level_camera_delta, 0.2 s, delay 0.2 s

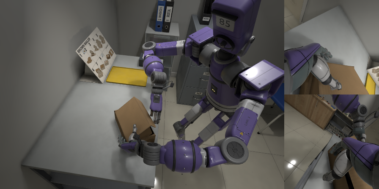R 114 711 534, -1 100 -6, -11 -6 -99, 70, tips 15 4 124, 23 89 126, 6 89 125, -10 40 66. L -44 686 409, -12 29 95, 70 -65 29, 85, tips 14 3 124, 21 -97 126, 4 -97 125, -12 -96 122. Base. Camera 805, 3 71 70, 100 -4 0

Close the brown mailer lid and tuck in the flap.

R475498489500501500501t500501500i500500500m499501500r500500500 L500500501500500500500t500500500i500500500m500500500r500504501 B500500500
